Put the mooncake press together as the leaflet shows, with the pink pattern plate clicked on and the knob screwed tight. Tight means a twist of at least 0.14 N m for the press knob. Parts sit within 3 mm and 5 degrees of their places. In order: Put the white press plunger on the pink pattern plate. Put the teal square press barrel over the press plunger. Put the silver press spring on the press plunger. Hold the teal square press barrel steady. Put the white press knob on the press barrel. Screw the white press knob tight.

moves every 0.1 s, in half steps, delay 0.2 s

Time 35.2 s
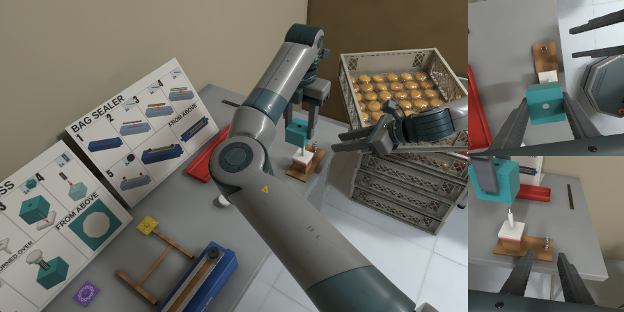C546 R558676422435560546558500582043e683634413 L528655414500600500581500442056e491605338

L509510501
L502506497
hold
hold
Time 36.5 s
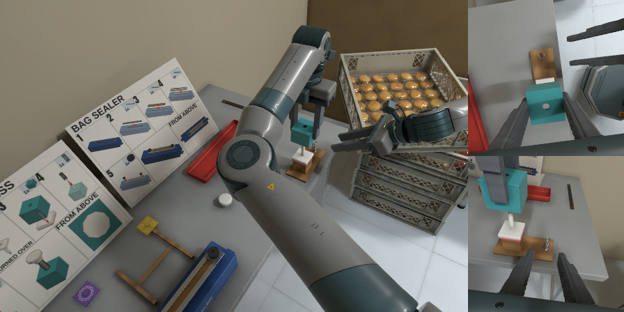C546 R558676422435560546558500582043e683634413 L532657416500600500581500442056e494606340

hold
hold
L500502496
L500510496
L500520496
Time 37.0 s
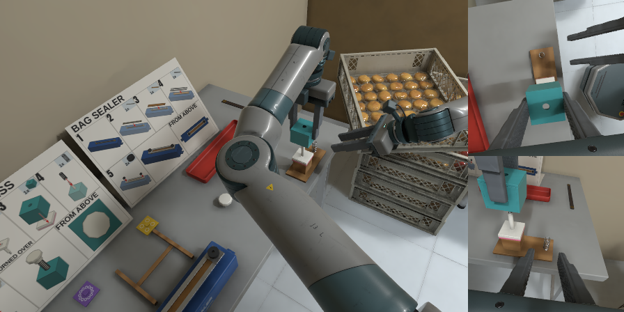C546 R558676422435560546558500582043e683634413 L531657415500600500581500442056e494606340

L502528497e504512505
L501534498
L501536498500500500500
L499536497
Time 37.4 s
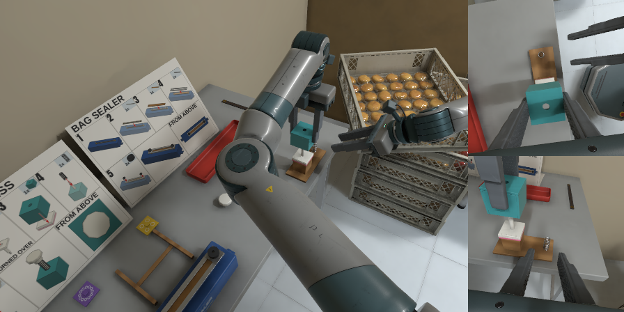C546 R558677422435560546558500582043e683634413 L531661415500600500581500442056e493608340

L499536494
L500530496
L500524496
L501514498
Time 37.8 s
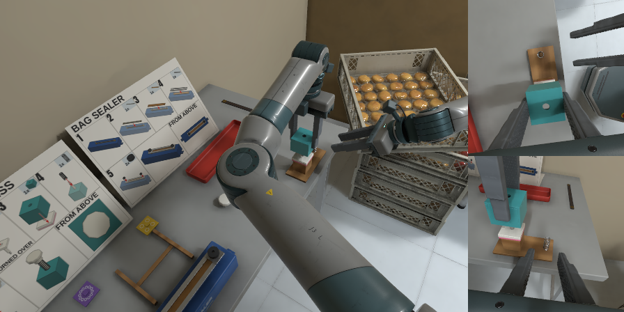C546 R558676422435560546558500582043e683634413 L531667415500600500581500442056e493611340

hold
hold
hold
hold
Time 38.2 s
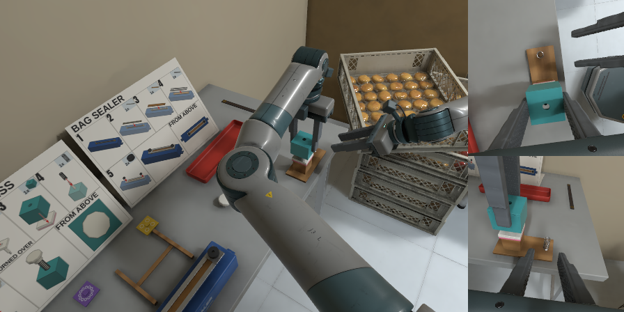C546 R558676422435560546558500582043e683634413 L532669415500600500581500442056e493613340

L498500496
L498502496
L498506496
L498510496
L499512497
L499512497
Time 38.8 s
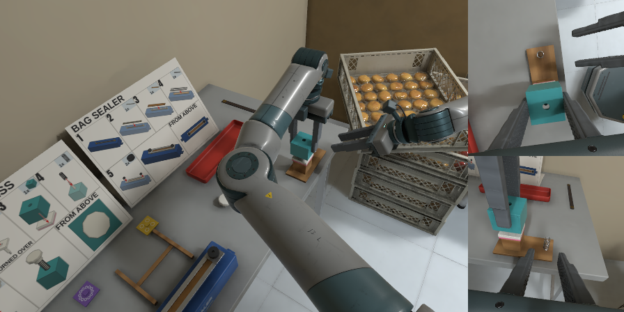C546 R558676422435560546558500582043e683634413 L531670415500600500581500442056e493613340

L501510498
L501510498
L499508497
L499506497
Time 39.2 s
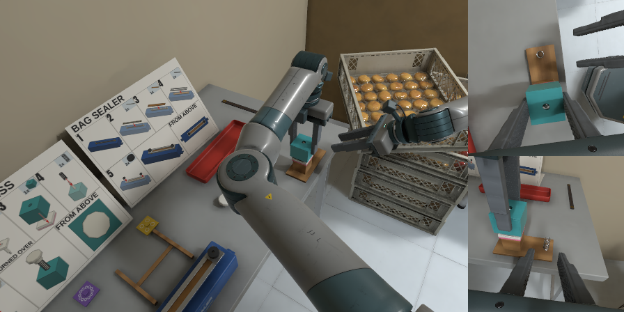C546 R558676422435560546558500582043e683634413 L531672415500600500581500442056e493615340

hold
hold
hold
L500500496
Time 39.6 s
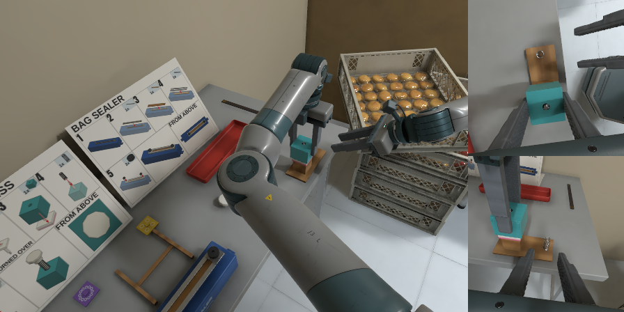C546 R558676422435560546558500582043e683634413 L531674416500600500581500442056e493615340

hold
L499504494
L498508496
L498510496
L499510497
L499508497
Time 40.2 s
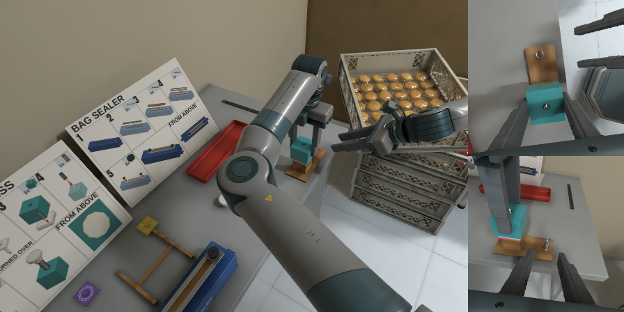C546 R558676422435560546558500582043e683634413 L531674415500600500581500442056e493616340

L499508497
hold
L499504497
hold
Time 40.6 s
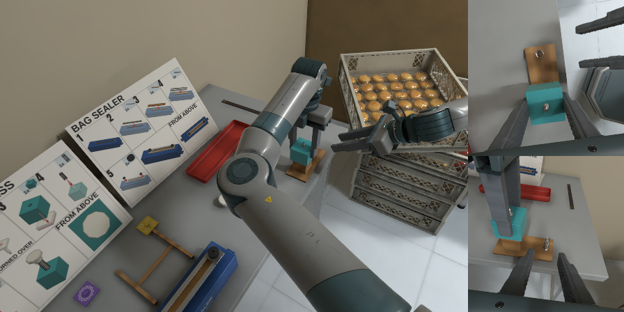C546 R558676422435560546558500582043e683634413 L531676415500600500581500442056e493617340

hold
hold
hold
L500500496
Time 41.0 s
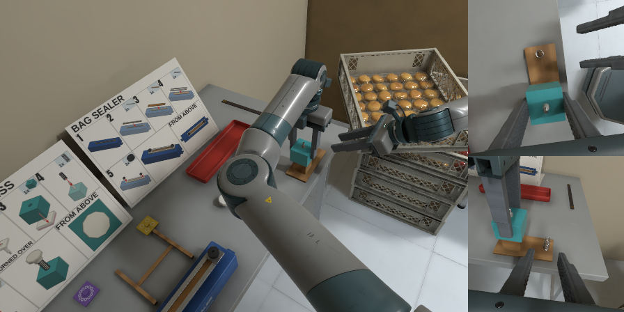C546 R558676422435560546558500582043e683634413 L531677415500600500581500442056e493618340

L500504496
L500510496
L500514496
L500518496
L499520497
L499520497
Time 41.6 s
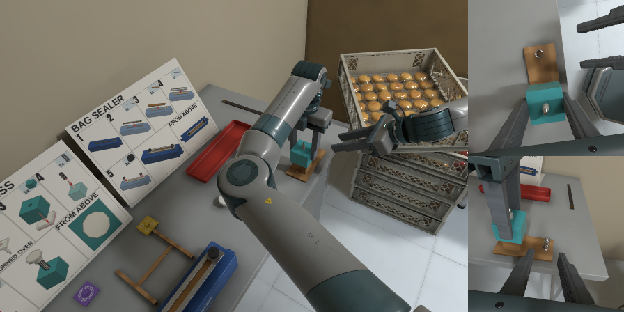C546 R558676422435560546558500582043e683634413 L531679415500600500581500442056e493619340

L499520497
L499520497
L499518497
L499514497
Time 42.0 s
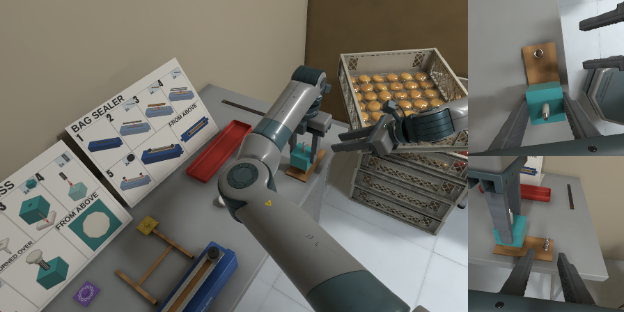C546 R558676422435560546558500582043e683634413 L531682415500600500581500442056e493621339

L499510497
hold
hold
hold
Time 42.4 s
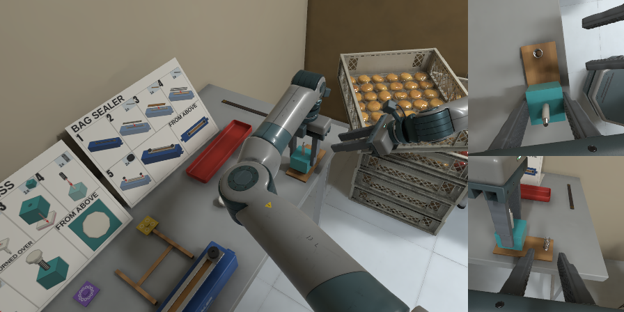C546 R558676422435560546558500582043e683634413 L531685415500600500581500442056e493622339

L499500497500500500521
hold
hold
hold
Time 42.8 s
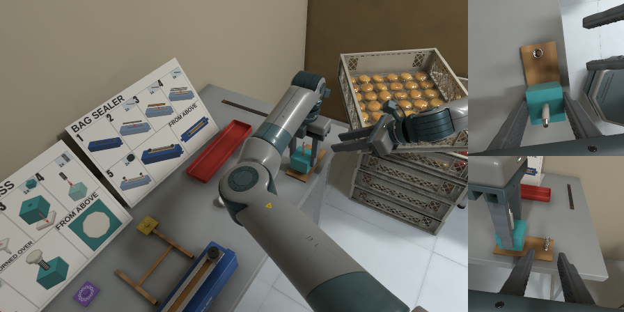C546 R558676422435560546558500582043e683634413 L531685415500600500581500442074e493623339

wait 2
L499494497
L499488497e502488501
L499480497
L498470499
L499460497
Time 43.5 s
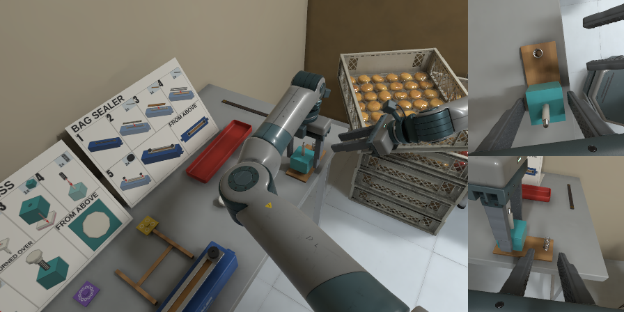C546 R558676422435560546558500582043e683634413 L531685415500600500581500442077e493622339

L499450497
L498438496
L498428496
L498418496500496500500
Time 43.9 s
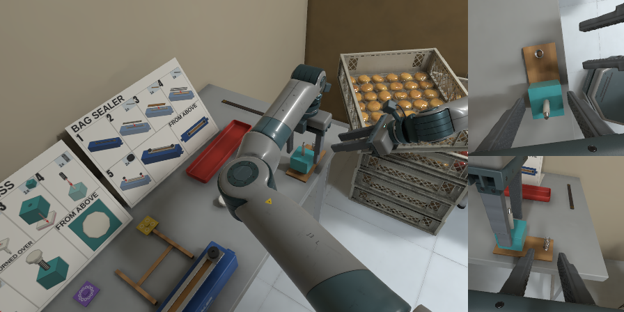C546 R558676422435560546558500582043e683634413 L531681415500600500581500442077e493619339

L497414493500492500500
L491414492500478500500
L480422487500466500500
L457446478500454500500e476466483
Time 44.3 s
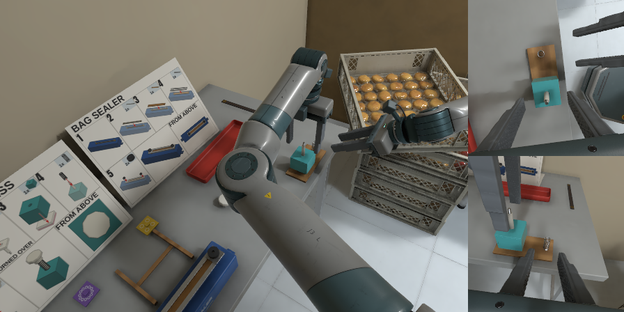C546 R558676422435560546558500582043e683634413 L531668415500600500582500443077e493612340

L438472471500450500497e460482470
L423492464500450500500e451498465
L420506462500450500494e449510461
L420514462498450499500
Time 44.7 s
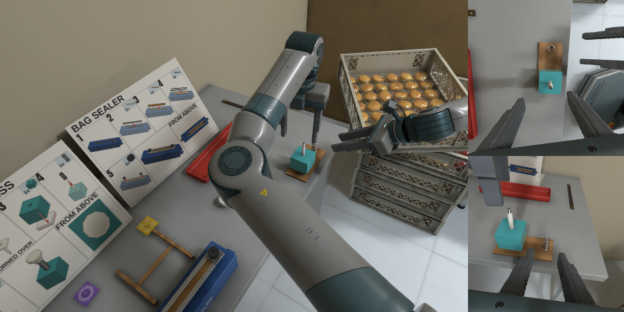C546 R558676422435560546558500582043e683634413 L526658413500600500593501462074e489606337

L420516462500448500500
R498500499 L418516461500448500500
R496502500 L418516461500448500500
R490506505 L417514463500450500500
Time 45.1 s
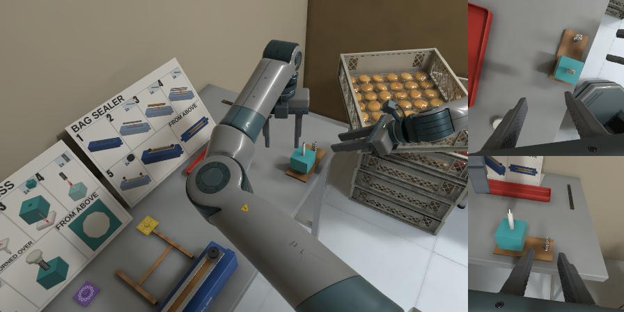C546 R558676422435560546558500582043e683634413 L513660407500600500599500489068e480608330

R485510509 L420514465500450500500
R482514515 L420514465500450500500
R480518518 L422516466500450500500
R477518519 L420518465500450500500e466508460
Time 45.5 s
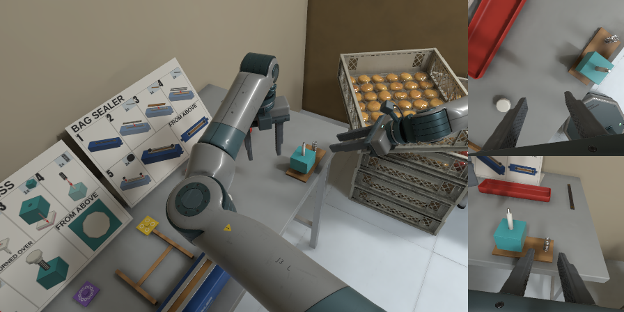C546 R556677423435560546558500582043e682635413 L500663402500600500598500518068e473611322

R475518518 L420520465500448500500
R473518516 L423528464500448500500
R472518515 L429536466500448500500
R473518516 L438548467500452500500
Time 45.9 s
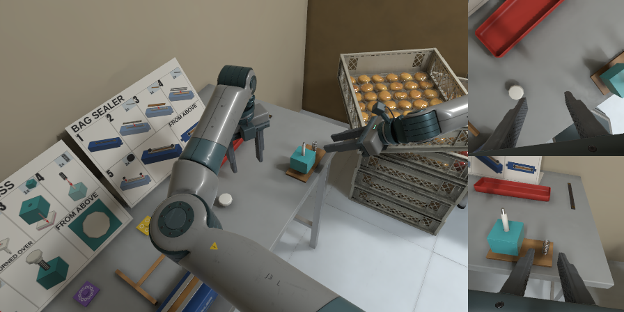C546 R553681426435560546558500582043e679636414 L488666396500600500590500544068e467613315

R475520518 L450552471500454500500
R475520518 L459552475500458500500
R475520518 L467548477500464500500
R478518517 L474540482500470500500
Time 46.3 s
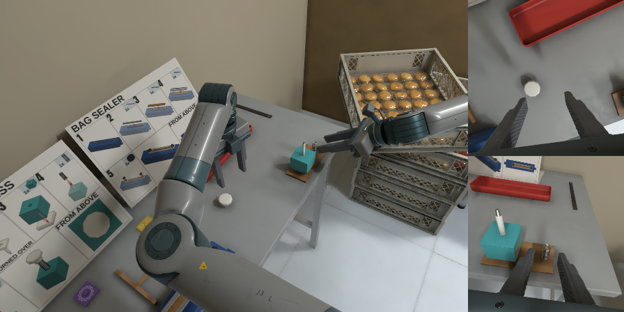C546 R548684429435560546558500582043e675638414 L477673391500600500574500567068e462617308

R479516515 L481534486500476500500
R485512512 L487522490500482500500
R490508508 L492514490
L497508493500494500500
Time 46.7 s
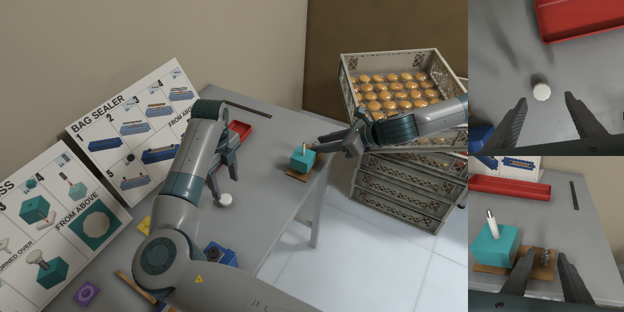C546 R544687432435560546558500582043e672640414 L472680388500600500561500580068e460621304

hold
hold
hold
hold
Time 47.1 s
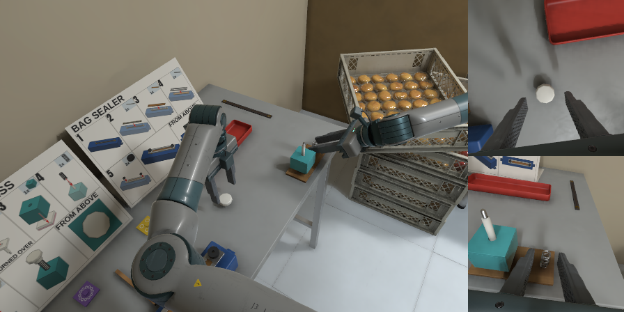C546 R543689433435560546558500582043e671641414 L471682387501600500556500583068e460622303

hold
hold
R503498499 L503496499
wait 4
R498498499
R494500501
R492502502
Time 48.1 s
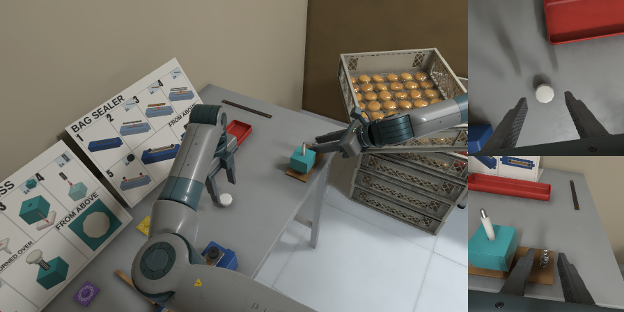C546 R543689434435560546558500582043e671641414 L471682388500600500556500583068e460622303

R492502502
R494502501
hold
L502498497
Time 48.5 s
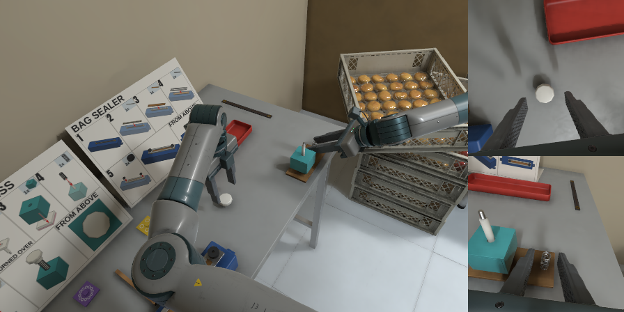C546 R542689434435560546558500582043e670641414 L471682388500600500556500583068e460622303

R501498498499500502497
hold
R501498498500500500497
hold
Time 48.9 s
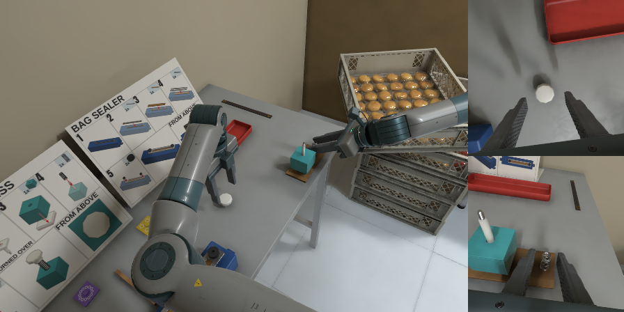C546 R541689434435560546558500582040e669641414 L471682387500600500556500583068e460622303

R501498498500500500497
hold
R501498498500500500497
hold
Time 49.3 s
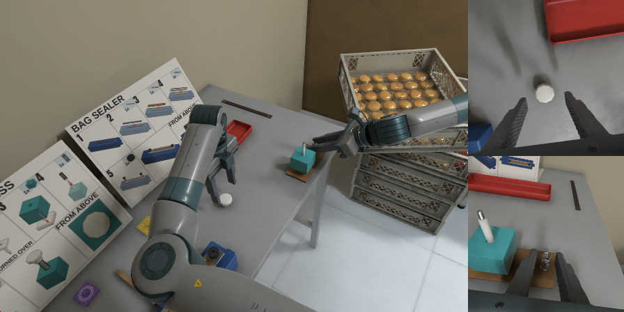C546 R541689434435560546558500582034e670641414 L471682387500600500556500583068e460622303

R501498498500500500497
hold
R501498498500500500497
hold
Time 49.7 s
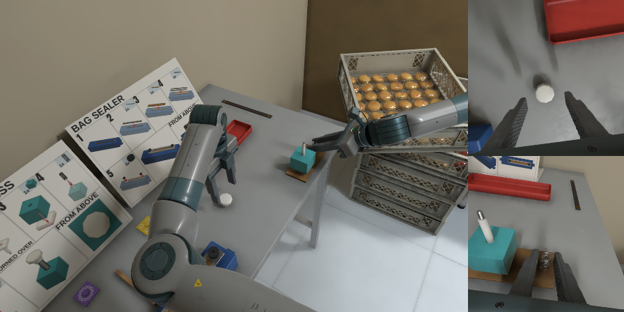C546 R542689434435560546558500582028e670641414 L471682387500600500556500583068e460622303

R501498498502500501497
hold
R501498498500500500497
hold
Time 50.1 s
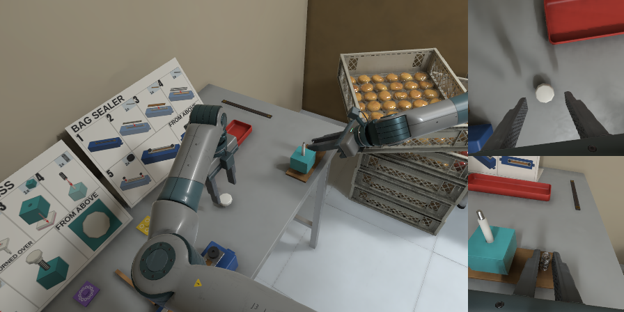C546 R542689434435560546558500582022e670641414 L471682387500600500556500583068e460622303

R501496498500500500497
hold
R501498498500500500497
R501498498
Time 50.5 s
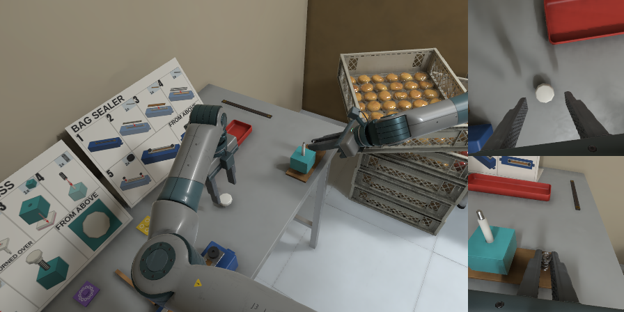C546 R542689434435560546558500582016e670641414 L471682387500600500556500583068e460622303

R501498498500500500497
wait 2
R501494498 L501502498
R501490498 L501506498
R501480498 L499512497
R501470498 L497516498
R501456498 L497520498
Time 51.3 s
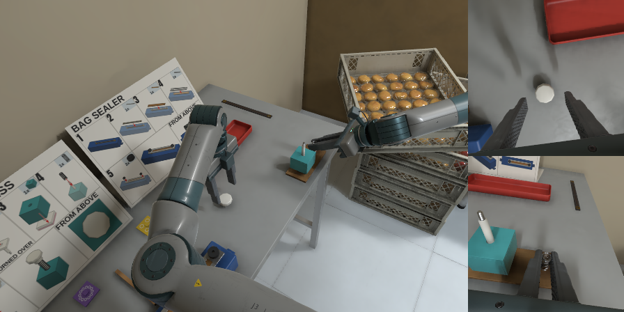C546 R542689434435560546558500582016e670641414 L471682387501600500556500583068e460622303

R501448498 L497524498
R499440497 L499526497e502506501
R499436494 L499526497e503510502
R496434491 L499526497e503510502
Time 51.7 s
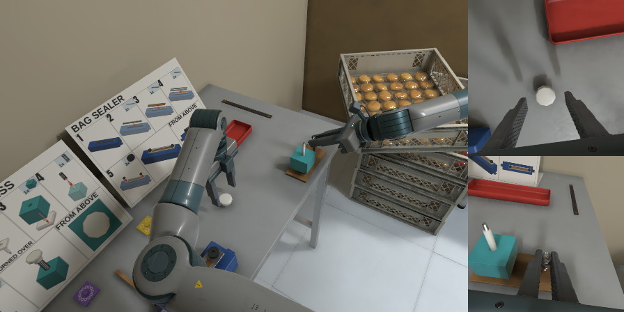C546 R542683434435560546558500582016e670638415 L471686387501600500556500583068e460624303

R496434488 L499526497
R492436486 L501526498
R491436485 L500522500
R490436482 L501518498
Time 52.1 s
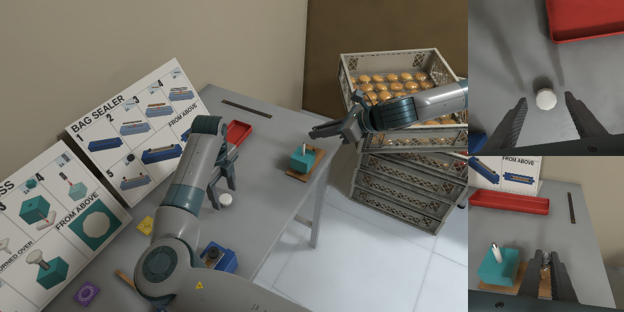C546 R541673434435560546558500582016e669632417 L471690387501600500556500583068e460626303

R488438478 L501512498
R485444472 L501508498
R479452466
R472464457
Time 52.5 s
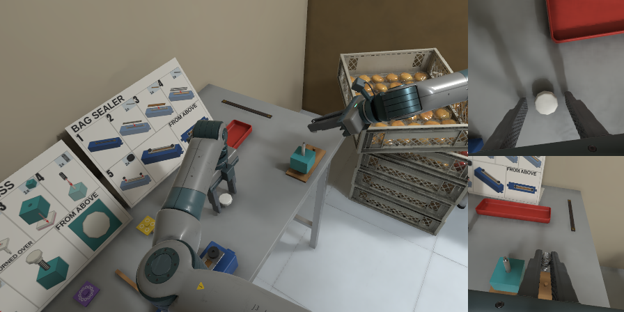C546 R539664431435560546558500582016e666627418 L470694387501600500556500583068e460627303

R468476452e446484504
R466488448
R468496450
R473502455
